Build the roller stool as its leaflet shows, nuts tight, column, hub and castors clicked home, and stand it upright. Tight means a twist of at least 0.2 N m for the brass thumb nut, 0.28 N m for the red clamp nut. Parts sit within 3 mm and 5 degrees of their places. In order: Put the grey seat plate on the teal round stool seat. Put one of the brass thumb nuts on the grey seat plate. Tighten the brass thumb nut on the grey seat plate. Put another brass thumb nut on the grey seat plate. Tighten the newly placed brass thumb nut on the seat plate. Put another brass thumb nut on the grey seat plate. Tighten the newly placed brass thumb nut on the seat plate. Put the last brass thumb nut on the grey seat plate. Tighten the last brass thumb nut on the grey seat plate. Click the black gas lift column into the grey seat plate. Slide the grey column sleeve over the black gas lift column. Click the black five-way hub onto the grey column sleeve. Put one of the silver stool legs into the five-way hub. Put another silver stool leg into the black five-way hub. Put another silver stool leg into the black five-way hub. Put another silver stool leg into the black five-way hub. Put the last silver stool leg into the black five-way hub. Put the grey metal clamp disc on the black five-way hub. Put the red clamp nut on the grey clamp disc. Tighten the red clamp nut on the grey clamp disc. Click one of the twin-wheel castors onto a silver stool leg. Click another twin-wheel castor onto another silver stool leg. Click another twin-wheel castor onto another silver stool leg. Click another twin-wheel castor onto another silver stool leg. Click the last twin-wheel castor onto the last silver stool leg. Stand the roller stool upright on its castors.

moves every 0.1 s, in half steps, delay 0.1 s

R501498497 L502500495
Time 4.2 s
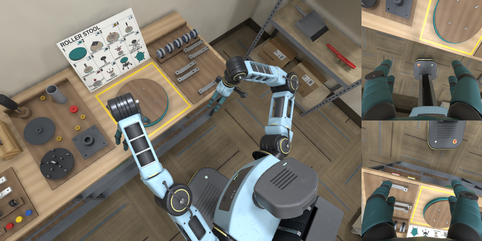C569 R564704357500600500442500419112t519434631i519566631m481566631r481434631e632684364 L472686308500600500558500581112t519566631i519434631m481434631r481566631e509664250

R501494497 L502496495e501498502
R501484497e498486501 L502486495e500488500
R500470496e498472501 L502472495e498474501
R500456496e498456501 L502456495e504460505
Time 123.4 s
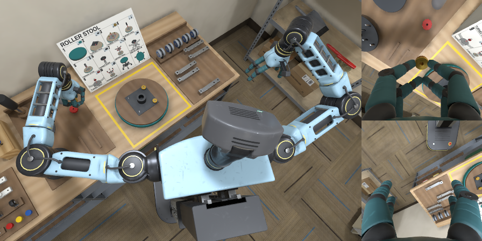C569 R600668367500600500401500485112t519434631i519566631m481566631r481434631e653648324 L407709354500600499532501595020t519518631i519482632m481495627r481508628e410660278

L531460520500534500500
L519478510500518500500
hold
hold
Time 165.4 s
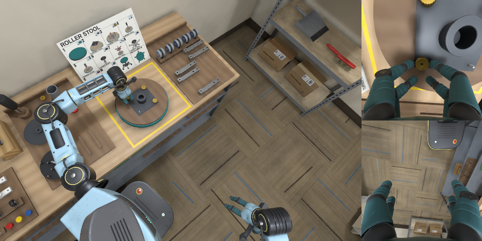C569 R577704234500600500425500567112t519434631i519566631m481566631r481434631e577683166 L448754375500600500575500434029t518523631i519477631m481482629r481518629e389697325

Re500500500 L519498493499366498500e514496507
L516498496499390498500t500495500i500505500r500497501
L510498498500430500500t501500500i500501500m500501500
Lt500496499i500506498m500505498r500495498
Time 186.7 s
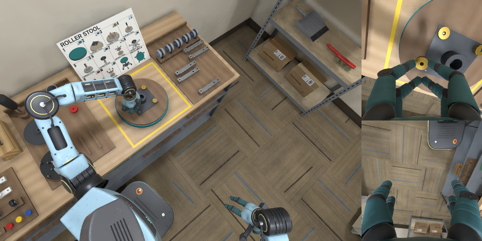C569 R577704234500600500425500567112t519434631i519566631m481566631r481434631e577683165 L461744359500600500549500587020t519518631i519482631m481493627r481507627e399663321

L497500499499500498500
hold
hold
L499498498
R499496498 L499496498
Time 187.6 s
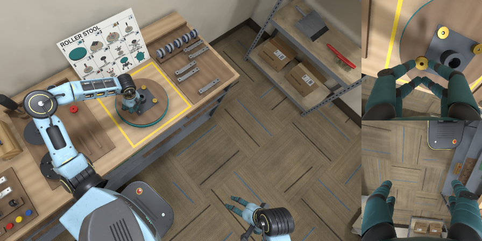C569 R577701234500600500425500567112t519434631i519566631m481566631r481434631e577681166 L461741359500600500549500587020t519518631i519482631m481493627r481507627e399661321

R497438499e501446504 L499438498e502446499
R499442498e501446504 L497440499e502446499
R499446498e501448502 L497444499e503448501
R499446498e501448502 L497446499e503448501
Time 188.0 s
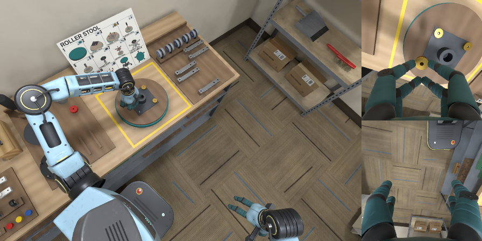C569 R577691234500600500425500567112t519434631i519566631m481566631r481434631e577672166 L461731359500600500549500587020t519518631i519482631m481493627r481507627e399652320

R499446498e501448502 L499446498e503448501
R499446498e501448502 L499446498e503448501
R499448498e501448502 L499448498e503448501
R499448498e501448502 L499448498e503448501
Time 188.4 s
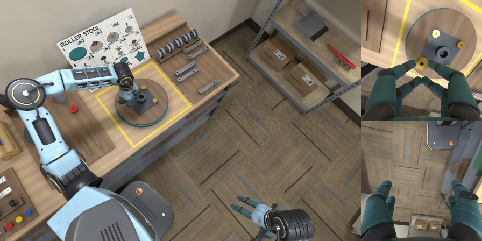C569 R577681234500600500425500567112t519434631i519566631m481566631r481434631e577661166 L461721359500600500549500587020t519518631i519482631m481493627r481507627e399641320

R497448499e501448502 L497448497e503448501
R497450499e500448500 L497448497e503448501
R497452499e500448500 L497450499e503448501
R499458496e499452498 L499458498e504450505
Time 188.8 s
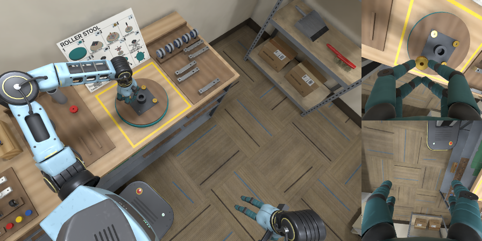C569 R577674234500600500425500567112t519434631i519566631m481566631r481434631e577655166 L461714359500600500549500587020t519518631i519482631m481493627r481507627e399635320

R499470496e501462497 L499470498e506462504
hold
R499494498
hold
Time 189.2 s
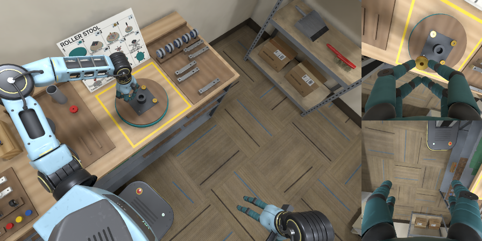C569 R577669234500600500425500567112t519434631i519566631m481566631r481434631e577648165 L461709359500600500549500587020t519518631i519482631m481493627r481507627e399628321

hold
hold
hold
B500498508
B501495523
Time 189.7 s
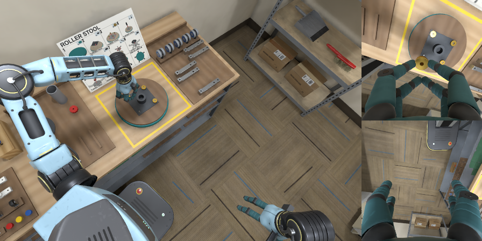C569 R577669235500600500425500566112t519434631i519566631m481566631r481434631e578648166 L460709359500600500549500587020t519518631i519482631m481493627r481507627e398628320

B502492540
B503489553
B503486562
B503485565
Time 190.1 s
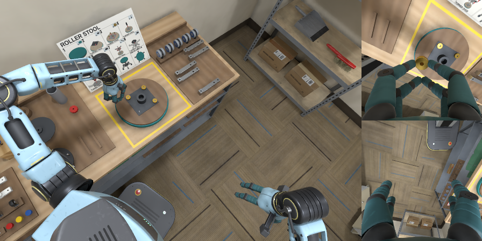C569 R577669251500600500416500554112t519434631i519566631m481566631r481434631e588648183 L442709355500600500535500594020t519518631i519482631m481493627r481507627e387628308

B503486564
B503488557
B502491546
B501494531
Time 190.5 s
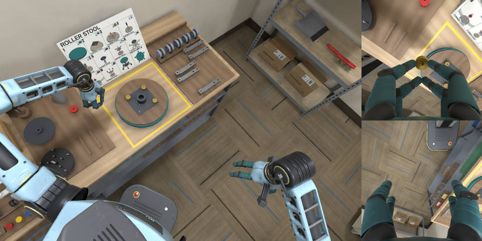C569 R574669268500600500408500539112t519434631i519566631m481566631r481434631e596648203 L423709348500600500518500598020t519518631i519482631m481493627r481507627e377628292

B500497514
hold
hold
hold
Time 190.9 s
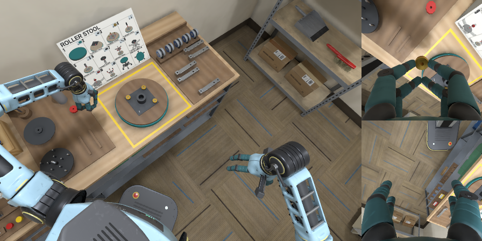C569 R573669270500600500407500536112t519434631i519566631m481566631r481434631e597648206 L420709346500600500516500599020t519518631i519482631m481493627r481507627e376628289

hold
B501499501
B506494510
B517485526
B528475542
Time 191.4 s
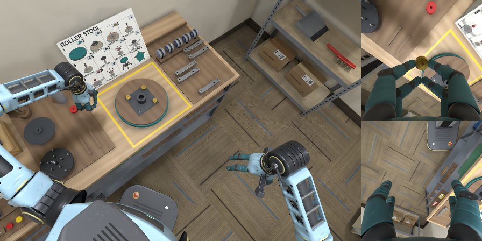C569 R573668273500600500406500534112t519434631i519566631m481566631r481434631e601648213 L419709346501600500514500599020t519518631i519482631m481493627r481507627e377628288

B532471549
B530473545
B521481531
B509492514
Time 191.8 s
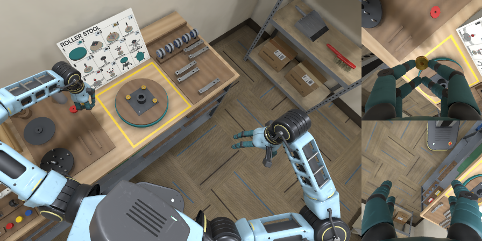C569 R582670297499600499402499521112t519434631i519566631m481566631r481434631e614648238 L418709348500600500500500600020t519518631i519482631m481493627r481507627e382628283

hold
hold
hold
hold
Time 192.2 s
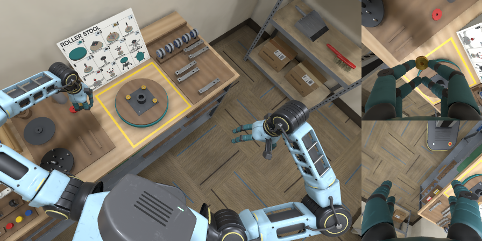C569 R579668297500600500402500520112t519434631i519566631m481566631r481434631e614648238 L415709346501600501499499600020t519518631i519482631m481493627r481507627e382628283

hold
hold
hold
hold
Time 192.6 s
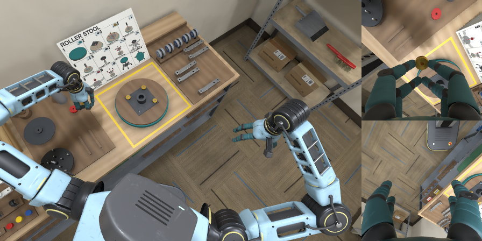C569 R580669298500600500402500520112t519434631i519566631m481566631r481434631e614648238 L417709347500600500499500600020t519518631i519482631m481493627r481507627e382628283

hold
hold
hold
B500501495
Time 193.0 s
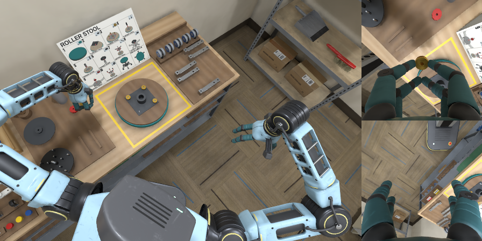C569 R580669298500600500402500520112t519434631i519566631m481566631r481434631e614648238 L416709347500600500499500600020t519518631i519482631m481493627r481507627e382628283

B502502482
B503504465
B504506450
B505507440
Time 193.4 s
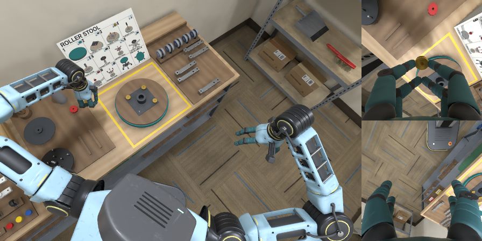C569 R583669293500600500403500525112t519434631i519566631m481566631r481434631e614648232 L423709351500600500504500600020t519518631i519482631m481493627r481507627e385628289

B506508436
B506508437
B505507443
B504506454
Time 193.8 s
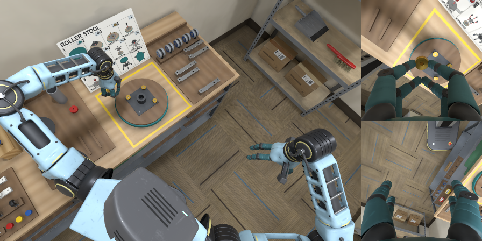C569 R593669275500600500411500545112t519434631i519566631m481566631r481434631e610648207 L449709366500600500525500597020t519518631i519482631m481493627r481507627e400628315

B503504469
B501501486
hold
hold
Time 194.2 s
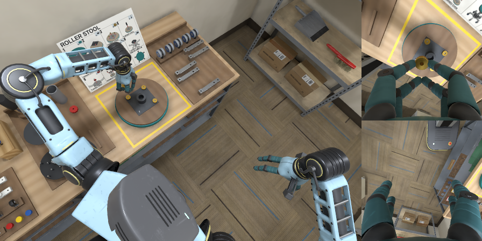C569 R596669268500600500415500552112t519434631i519566631m481566631r481434631e609648200 L459709369500600500533500594020t519518631i519482631m481493627r481507627e405628320

hold
hold
hold
L504512494500498500500
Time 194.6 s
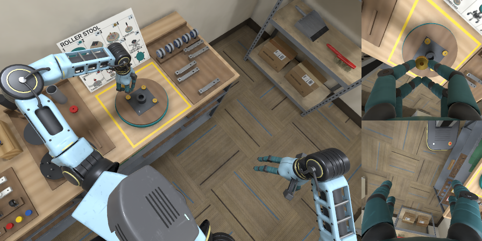C569 R596669268500600500414500552112t519434631i519566631m481566631r481434631e609648200 L459709369500600500533500595020t519518631i519482631m481493627r481507627e405628320

L510530487500494500500
L520562479500488500500
L529590471500484500500
L539616463500480500500
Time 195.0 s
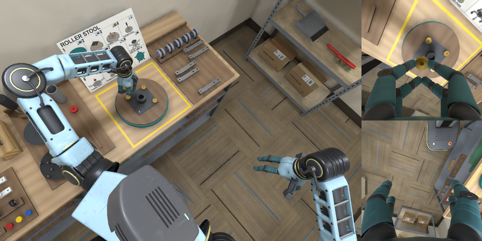C569 R596669268500600500414500552112t519434631i519566631m481566631r481434631e609648200 L460714368500600500530500595020t519518631i519482631m481493627r481507627e407628322

L544628459500476500500
L545632456502476499500
L542628460502478499500
L529602469501484497500e551546538
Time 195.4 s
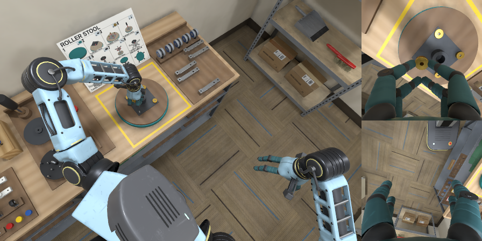C569 R596669268500600500414500552112t519434631i519566631m481566631r481434631e609648200 L468737361499600500516500599020t519518631i519482631m481493627r481507627e422632331

L516570481e521546526
L505538491e501534514
hold
hold
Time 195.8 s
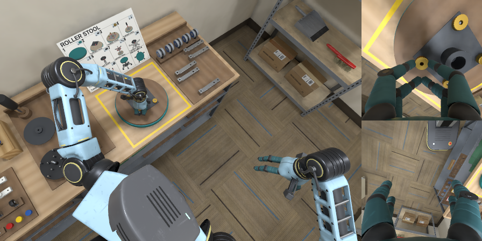C569 R596669268500600500414500552112t519434631i519566631m481566631r481434631e609648200 L471749358499600500510500599020t519518631i519482631m481493627r481507627e424638335

hold
hold
hold
hold
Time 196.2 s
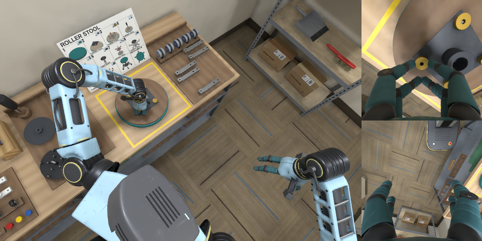C569 R596669268500600500414500552112t519434631i519566631m481566631r481434631e609648200 L471749358500600500510500599020t519518631i519482631m481493627r481507627e424638335

hold
hold
L497498499
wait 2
L497500499
L497502499
L499506498
L499510498
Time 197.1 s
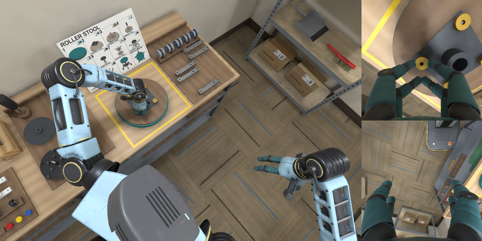C569 R596669268500600500414500552112t519434631i519566631m481566631r481434631e609648200 L471749358500600500510500599020t519518631i519482631m481493627r481507627e424638335

L501512497
L501512497
L501512497
L499514498
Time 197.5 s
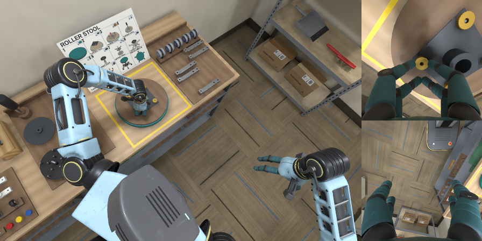C569 R596669268500600500414500552112t519434631i519566631m481566631r481434631e609648200 L471752358500600500510500599020t519518631i519482631m481493627r481507627e426639336

L499514498
L497512499
L497512499
L497510499
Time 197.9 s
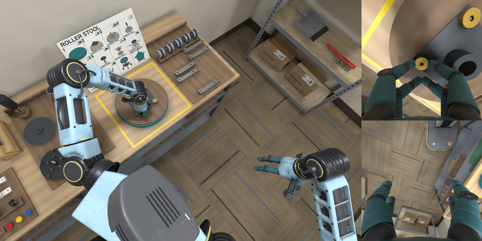C569 R596669268500600500414500552112t519434631i519566631m481566631r481434631e609648200 L472754358500600500510500599020t519518631i519482631m481493627r481507627e427641336

L497498499
hold
hold
hold
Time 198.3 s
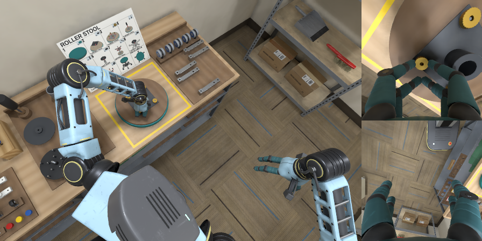C569 R596669268500600500414500552112t519434631i519566631m481566631r481434631e609648200 L472754358500600500510500599020t519518631i519482631m481493627r481507627e427640336

hold
hold
L494500491500548500500
L492500486500594500500
L488500481500630500500
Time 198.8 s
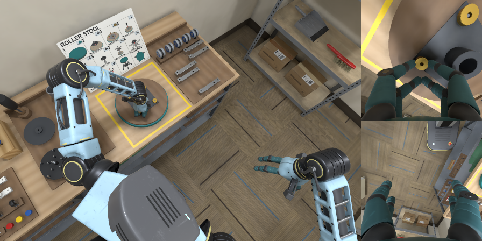C569 R596669268500600500414500552112t519434631i519566631m481566631r481434631e609648200 L471754357500600500532500595020t519518631i519482631m481493627r481507627e425641336

L484500481500642500500
L481500484500646500500
L479500489500648500500
L476500492500648500500
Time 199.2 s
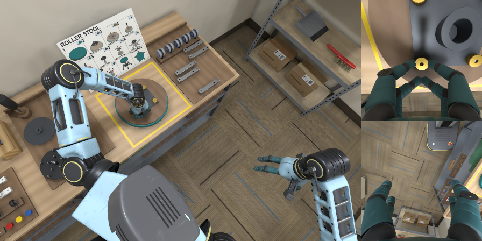C569 R596669268500600500414500552112t519434631i519566631m481566631r481434631e609648200 L469754355500600500586500550020t519518631i519482631m481493627r481507627e422642335

L475500497500648500500
L475500503500648500500
L478498509500646500500
L479498513500646500500
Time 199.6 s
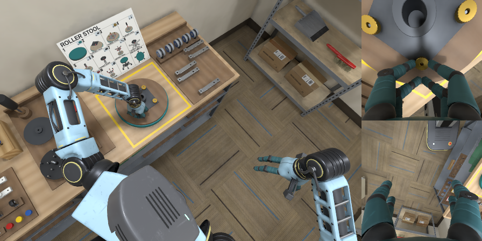C569 R596669268500600500414500552112t519434631i519566631m481566631r481434631e609648200 L465754354500600500591500458020t519518631i519482631m481493627r481507627e416643334

L482500516500646500500
L486500519500646500500
L491500521500646500500
L496498523500646500500e508500503
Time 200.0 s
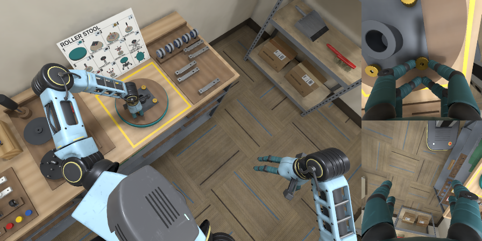C569 R596669268500600500414500552112t519434631i519566631m481566631r481434631e609648200 L462754357500600500528500404020t519518631i519482631m481493627r481507627e414645333

L499498520500632500500t500493497i501512496m500502499r500499499
L500498506502550499500t500497499i500504499m500501500r500499500
L501500491502458499500t500501500i500499500m500499500r500501500
L501500480500388500500t500503500i500497500m500497500r500503500
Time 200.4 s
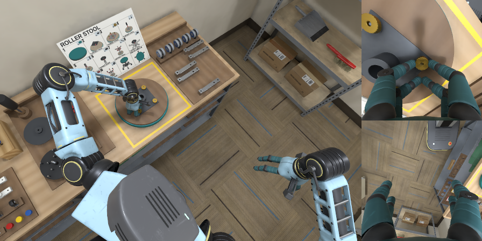C569 R596669268500600500414500552112t519434631i519566631m481566631r481434631e609648200 L462754359500600500489500401022t519519631i519481631m481493627r481507627e415644333

L504500477500358500500t500504500i500495500m500495500r500505500
L508500476500348500500t500503500
L512500480500346500500t500501500
L516498481500344500500i500500499m500492502r500507502
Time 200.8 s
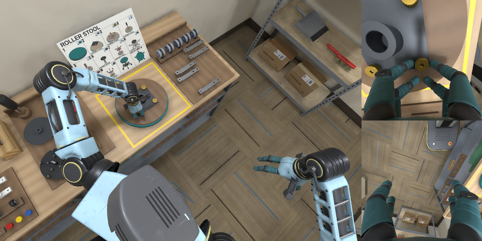C569 R596669268500600500414500552112t519434631i519566631m481566631r481434631e609648200 L464754356500600500567500426030t519523631i519477631m481488627r481512627e418641334

L518498486500344500500i500501500m500491503r500509503
L520498492500346500500m500491503r500509503
L522500496500346500500m500494502
L522500502500346500500i500499500r500504501e524502508
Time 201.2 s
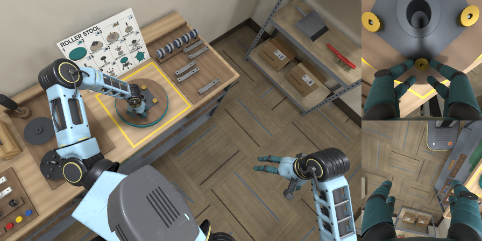C569 R596669268500600500414500552112t519434631i519566631m481566631r481434631e609648200 L467754354500600500600500495029t519523631i519477631m481480630r481520630e422639334

L520500507500346500500m500498501e517506506
L518498512500346500500e519504505
L515500516500346500500t500496500i500504500m500504500r500496500e511510506
L512500519500344500500m500505500e509508505
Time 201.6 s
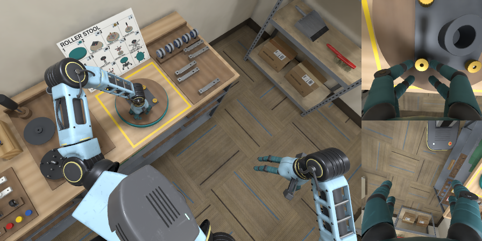C569 R596669268500600500414500552112t519434631i519566631m481566631r481434631e609648200 L470754356500600500566500575030t519523631i519477631m481478631r481522631e426639335

L507500517502362499500t500496500i500504500m500505500e510506504
L500498506502444499500t500496500i500504500m500505500r500496500
L496498491500540500500t500499500i500501500m500501500r500500501
L493498481500612500500t500496499i500506498m500505498r500495499
